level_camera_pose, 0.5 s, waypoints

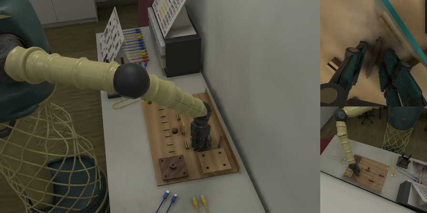R 135 1220 982, 0 100 0, 68 0 -74, 32. Base. Camera 2068, -3 70 72, 100 5 0
R534805496500600500568500426032 B500500500

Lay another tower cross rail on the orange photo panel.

R534805495500600500568500426000
